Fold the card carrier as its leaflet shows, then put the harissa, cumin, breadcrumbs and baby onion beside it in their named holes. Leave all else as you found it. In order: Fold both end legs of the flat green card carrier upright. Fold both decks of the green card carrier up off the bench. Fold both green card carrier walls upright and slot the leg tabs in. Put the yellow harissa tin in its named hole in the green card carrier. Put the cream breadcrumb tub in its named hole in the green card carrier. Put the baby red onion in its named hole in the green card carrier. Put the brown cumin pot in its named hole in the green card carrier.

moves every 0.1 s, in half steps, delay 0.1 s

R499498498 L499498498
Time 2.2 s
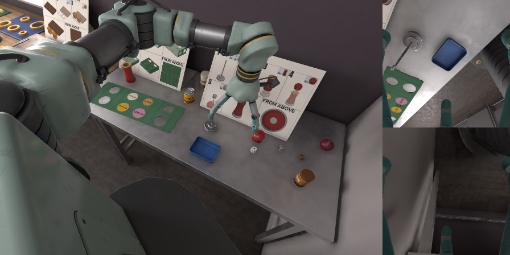C554 R568672226500600500439500579142t500418647i571541647m429541647e538623163 L536616350500600500561500421142t500582647i571459647m429459647e466551361

hold
hold
hold
L499496498
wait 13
Rt500501500i499500500m501500500 L501496498t500499500i499501500m501500500
Rt500509500i492496500m508496500 L504494501499500498500t500491500i492505500m508505500
Rt500506502i495497502m505497502 L510490503497500497500t500494501i495503502m505503502
Rt500514504i482489505m518489505 L515488506493498494500t500486504i481511505m519511505
Rt500503499i497498499m503498499 L517488507493498494500t500497499i496502499m503502499
Rt500506498i495497498m505497498 L517488507493498494500t500493499i495503498m505503498
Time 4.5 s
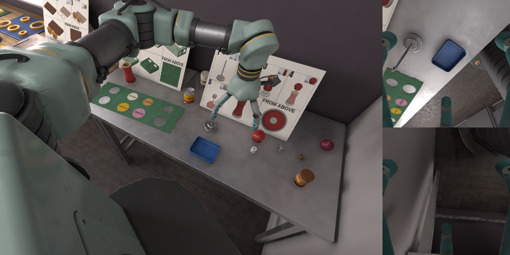C554 R568672226500600500439500579130t500427649i563536649m437536649e538623163 L537615350501600498561498421130t500573648i563464649m437464649e467551361

Rt500503497i499500496m501500496 L517488507493498494500t500496498i499500497m501501497
Rt500507499i494497498m506497498 L517486507493498494500t500493499i494503498m506503498
Rt500508499i492495499m508495499 L517486507491498494500t500493499i491505499m509505499
Rt500509500i490494500m510494500 L517486507491500494500t500491500i491505500m509505500
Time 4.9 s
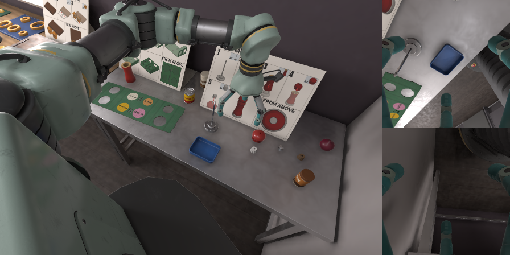C554 R568672226500600500439500579113t500434647i556532647m444532647e538623163 L540613352504600494562493422113t500565647i555468647m444468647e467551360

Rt500508500i489494500m511494500 L517486507493500494500t500492500i489506500m511506500
Rt500507500i489494500m511494500 L514490504495500495500t500493500i489506500m511506500
Rt500506500i490494498m510494498 Lt500494500i490506498m510506498
Rt500506500i490494493m510494493 Lt500494500i490506493m510506493
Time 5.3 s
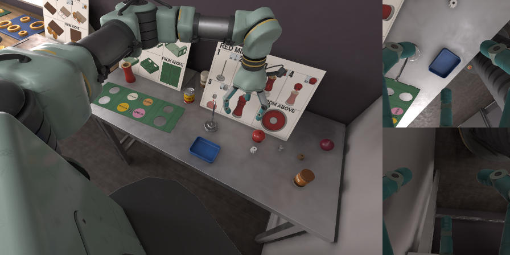C554 R568672226500600500439500579088t500445647i543525646m457525646e538623163 L543612353508599490562488423088t500555647i543475647m457475647e468551360

Rt500507500i490494490m510494490 Lt500493500i490506489m510506489
Rt500510498i489494489m511494489 Lt500490497i489506488m511506488
Rt500512493i491495492m509495492 Lt500488492i491505492m509505492
Rt500512490i497498496m503498496 Lt500488489i497502496m504502496
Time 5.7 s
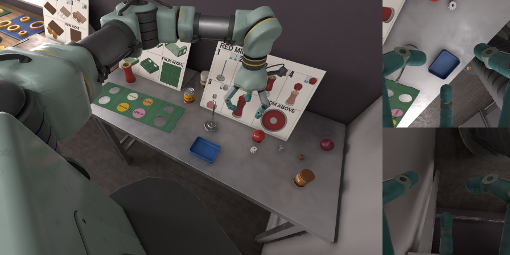C554 R568672226500600500439500579061t500454646i530517637m470517637e538623163 L544612353508599490562487423061t500546646i529483636m470483636e468552360

Rt500512489i498498499m502498499 Lt500488489i498502499m503502499
Rt500511494i496498498m504498498 L497496497t500489495i496503498m504503498
R499496498t500509500i488493494m512493494 L497494497t500492501i487507494m512507494
Rt500496503i499500500m501500500 Lt500504503i500500501m500500501
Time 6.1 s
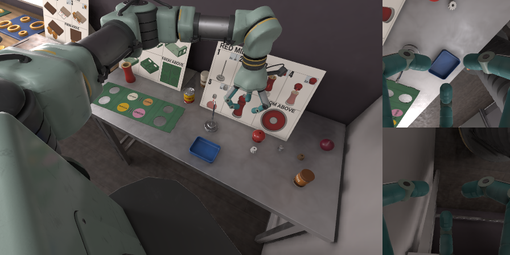C554 R568672226500600500439500579043t500470634i525514633m475514633e538623163 L543612353508599490562487423042t500530634i525486632m476486632e468552360

Rt500497498 Lt500503498i503498502m497498502
Rt500499496 Lt500501496
Lt500497497
Ri496497498m504497498 Lt500497498i494504497m506504497
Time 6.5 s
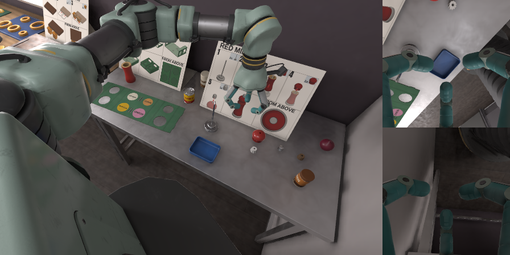C554 R568672226500600500439500579040t500470634i523514632m477514632e538623163 L543611353508599490562487423040t500531634i523487632m477487632e468551360

Rt500507497i488493493m512493493 Lt500492497i486508492m514508492
Rt500503499i499499499m501499499 Lt500498500i499500500m501500500 B500502501
Rt500500501i505503502m495503502 Lt500501501i506496503m494496503 B499507504
B498514508
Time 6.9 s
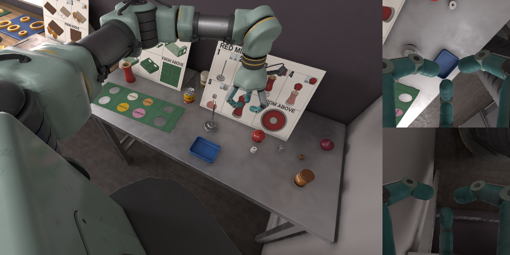C554 R568672226500600500439500579026t500475631i516509628m484509628e538623163 L543611353508599490562487423023t500524631i515491628m485491628e468551360

Rt500498501 B496523513
Ri502501501m498501501 Lt500501500 B495531517
B494539521
B493545525
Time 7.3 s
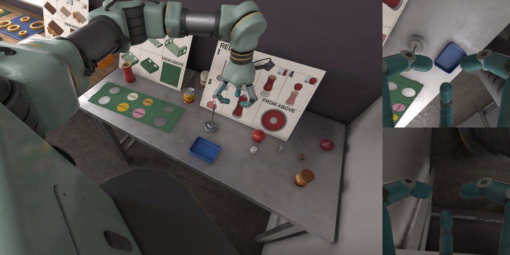C554 R562672234499600500437499577039t500472633i524514632m476514632e534623171 L534611360508599491565487425039t500528633i524486632m476486632e457551366

B491551529
B490557531
B490561534
B489565536
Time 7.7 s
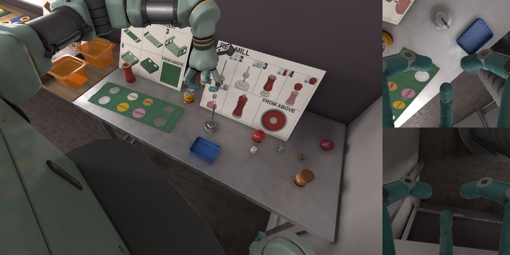C554 R546672255499600500431500572040t500472633i524514632m476514632e523623189 L507611378509599491570487430040t500528633i524486632m476486632e431551377

B488568538
B487570539
B487571540
B487571540
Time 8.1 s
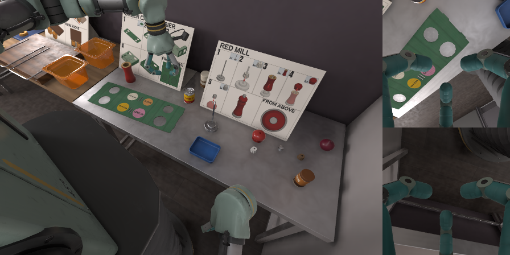C554 R522672280500600500424500565040t500472633i524514632m476514632e506623212 L470611398510599492577487438040t500528633i524486632m476486632e395551390

B488570539
B488567537
B489564536
B490561534
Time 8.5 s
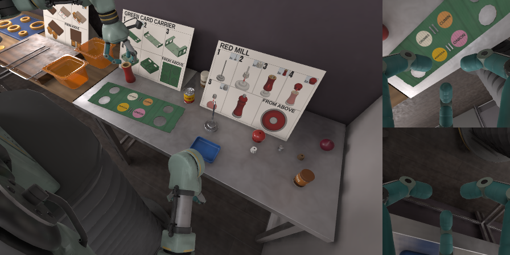C554 R493671303500600500417500556040t500472633i524514632m476514632e485623234 L429611416511599493584487447040t500528633i524486632m476486632e355551399

B491556531
B491551528
B492544525
B494538521
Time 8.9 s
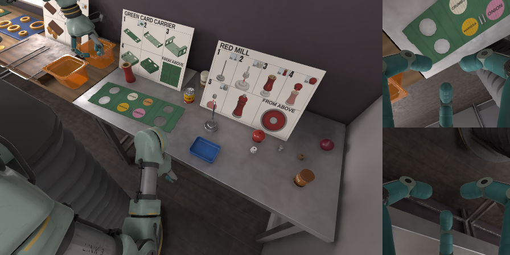C554 R468671320500600500412500548040t500472633i524514632m476514632e467623250 L395612426512599494588487454040t500528633i524486632m476486632e323551403

B496530517
B497522512
B498514508
hold
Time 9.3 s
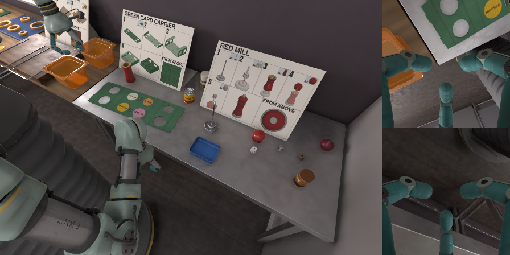C554 R454671329500600500410500544040t500472633i524514632m476514632e456623259 L375611431512599495590487459040t500528633i524486632m476486632e305551404

L503496495
hold
hold
hold
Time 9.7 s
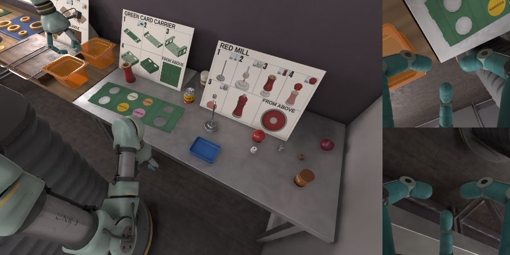C554 R453672329500600500410500543040t500472633i524514632m476514632e454623260 L373611431512599495590487459040t500528633i524486632m476486632e302551404

hold
R496500491508490494500
R496504482516478486500
R495506474530460479500
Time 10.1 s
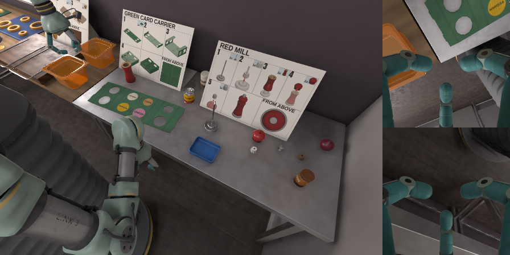C554 R452671329500600500410500543040t500472633i524514632m476514632e454623259 L373611431512599495590487459040t500528633i524486632m476486632e302551404

R493502473542446474500
R493494481552436475500
R495484495560432477500 L501496496
R501472511563432482500
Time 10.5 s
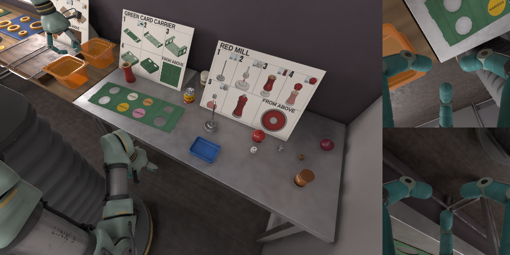C554 R452672326510597520402506520040t500472633i524514632m476514632e459618245 L373611431512599495590487459040t500528633i524486632m476486632e302551404

R506462524564434484500
R513452537564434486500
R519444546562436486500
R527438555560434485500
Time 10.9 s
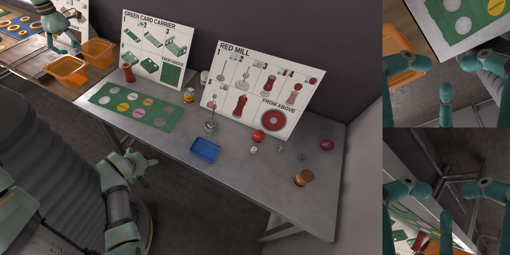C554 R452668330506584553402515488040t500472633i524514632m476514632e472606233 L373611431512599495590487459040t500528633i524486632m476486632e302551404

R531432560558434485500
R537428564556432484500
R539428564552432483500
R542430561546432481500
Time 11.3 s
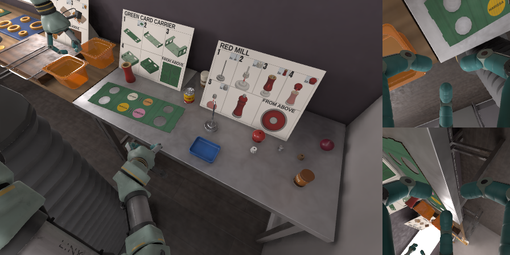C554 R456657340489564576413531462040t500472633i524514632m476514632e486595234 L373611431512599495590487459040t500528633i524486632m476486632e302551404

R542432559541434478500
R544436553535438476500
R543442549529442477500
R544446545523442475500e562422591
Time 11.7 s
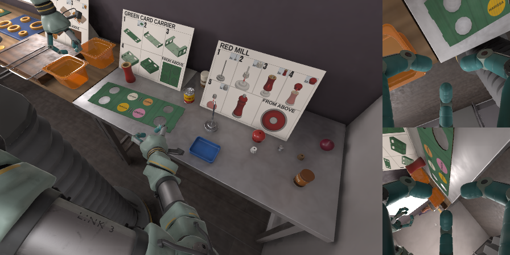C554 R461647350466548581435551443040t500472633i524514632m476514632e500582245 L373611431512599495590487459040t500528633i524486632m476486632e302551404

R548448546518438470500e550428590
R550450546514436464500
R551454549507434458500
R551456551502432455500
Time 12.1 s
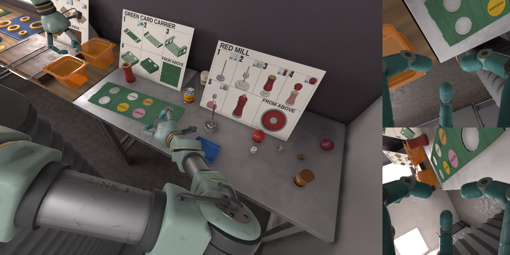C554 R468639357448545573464566434040t500472633i524514632m476514632e509570258 L373611431512599495590487459040t500528633i524486632m476486632e302551404

R548456554497432449500
R543454557494432445500
R538452560491432440500
R534446565487430434500
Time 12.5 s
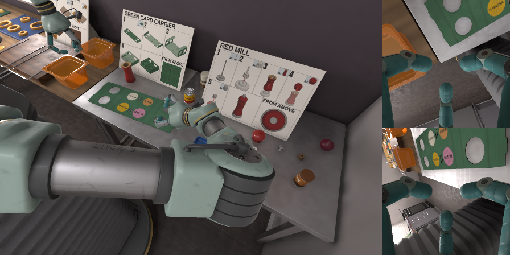C554 R475633365438559552507570429040t500472633i524514632m476514632e513560274 L373611431512599495590487459040t500528633i524486632m476486632e302551404

R529438570484430427500
R524428573482430421500
R518418571483432417500e457376658 Le506502502
R513414568483438419500
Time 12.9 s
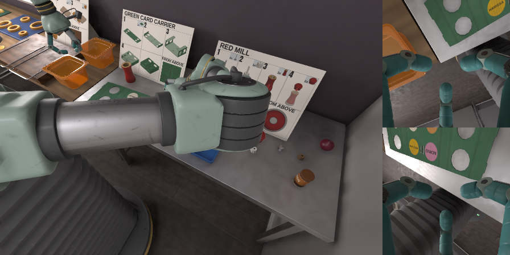C554 R480626374449582525555554436040t500472633i524514632m476514632e513547295 L373611431512599495590487459040t500528633i524486632m476486632e302551404

R510418556486448428500
R505432543490462444500
R502454523495476465500
hold
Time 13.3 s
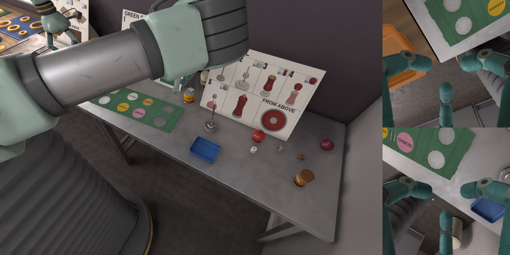C554 R484614384481598507587520455040t500472633i524514632m476514632e505529314 L373611431512599495590487459040t500528633i524486632m476486632e302551404

hold
hold
hold
hold
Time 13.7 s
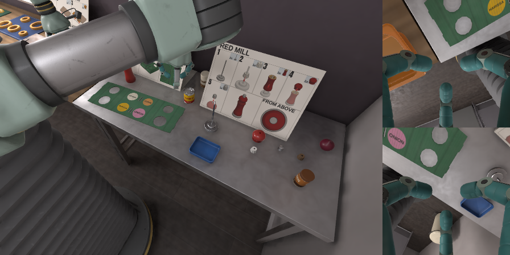C554 R484612385488599505590513460040t500472633i524514632m476514632e503526317 L373611431512599495590487459040t500528633i524486632m476486632e302551404

hold
hold
R494498498
hold
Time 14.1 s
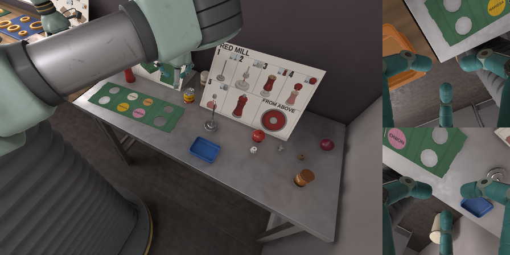C554 R484612385488599505591513460040t500472633i524514632m476514632e503526317 L373611431512599495590487459040t500528633i524486632m476486632e302551404

hold
R497498497
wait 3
L499500498
R499506496e496512507 L499506498e508510502
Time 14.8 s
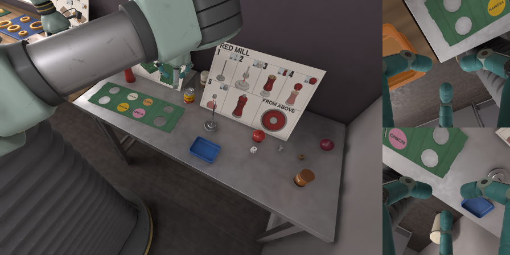C554 R483612385488599505591513460040t500472633i524514632m476514632e503526317 L373611431512599495590487459040t500528633i524486632m476486632e302551404

R499518498e496526507 L499518498e508522502
R499536498e496542507 L499534498e508538502
R499550498e496556507 L501550498e508552502
R501564498e496568507 L501564498e508564502
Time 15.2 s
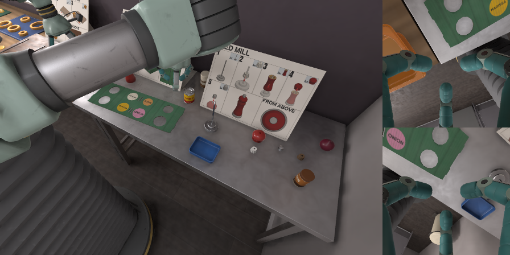C554 R483615385488599505591513460040t500472633i524514632m476514632e503528317 L373615431512599495590487459040t500528633i524486632m476486632e302554404

R501570498e496572507 L501570498e508570502
R501568498e496574507 L499568498e506570502
R499562498e496570507 L499562498e506568502
R499562498e497570505 L499562498e506566502
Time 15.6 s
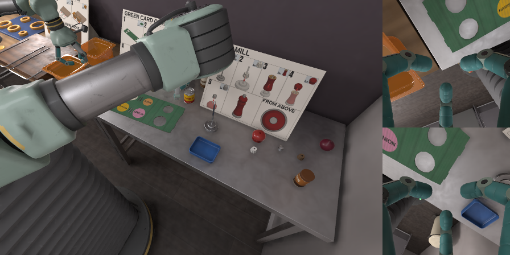C554 R483626385488599505590513460040t500472633i524514632m476514632e503538318 L373626431512599495590487459040t500528633i524486632m476486632e302564404

R499560496e497568505 L499560496e506566502
R499562496e497568505 L499562498e508566502
R499562498e497568505 L501562498e508566502
R499562498e496568507 L501562498e508566502
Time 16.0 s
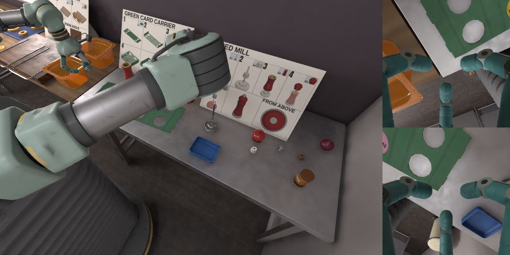C554 R483637385488599505591513460040t500472633i524514632m476514632e503549318 L373636431512599495590487459040t500528633i524486632m476486632e302574404

R499558498e496568507 L501560498e508564502
R499560498e497568505 L499560498e506564502
R499558498e497568505 L499558498e506564502
R499554498e497564505 L499554498e506562502
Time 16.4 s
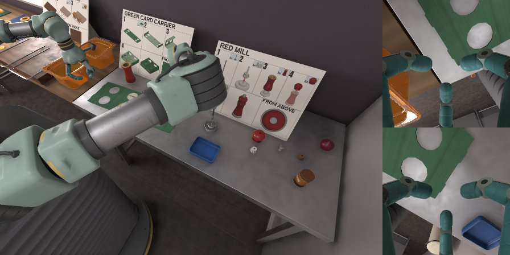C554 R483646385488599505591513460040t500472633i524514632m476514632e503558318 L373646431512599495590487459040t500528633i524486632m476486632e302584404

R499544498e497556503 L499542498e506554502
R501528498e497540505 L501528498e506538502
hold
hold
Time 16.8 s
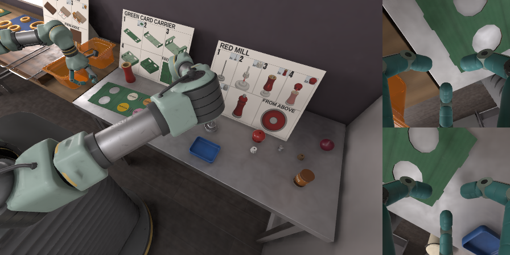C554 R483653385488599505591513460040t500472633i524514632m476514632e503567317 L373653431512599495590487459040t500528633i524486632m476486632e302593404

hold
hold
R497516495 L507512504
R496534493501500498500 L516528509
R496552491 L518550511
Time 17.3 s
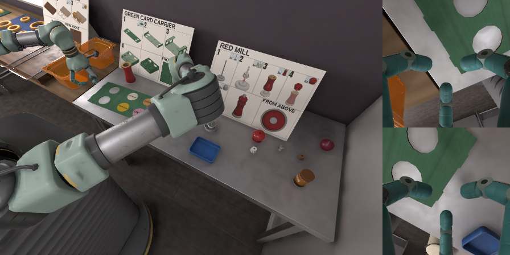C554 R483654385488599505591513460040t500472633i524514632m476514632e503568317 L374654431512599495590487459040t500528633i524486632m476486632e302593404

R498562493 L512564507
R499558496 L504564501
R499548498 L501552498
R499528498 L499532498
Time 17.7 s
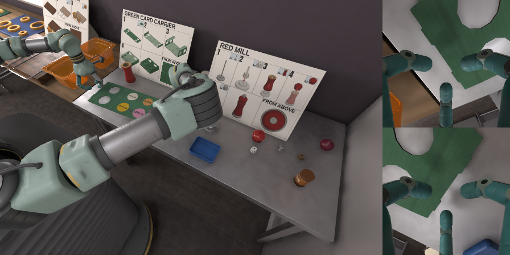C554 R483664384488599505591513460040t500472633i524514632m476514632e503573318 L376663433512599494590487459040t500528633i524486632m476486632e306598404

hold
hold
hold
hold
hold
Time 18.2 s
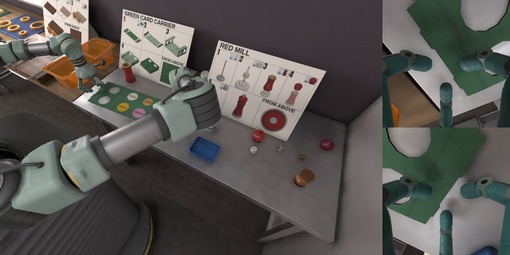C554 R483666384489599505591513460040t500472633i524514632m476514632e503575319 L376666433512599495590487459040t500528633i524486632m476486632e306600403

hold
hold
R501498498 L499498498
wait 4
R499500496 L500500500
R499502496500502500500 L500502500
R499506496 L500506500
R499510498 L501510498
R499512498 L501512498
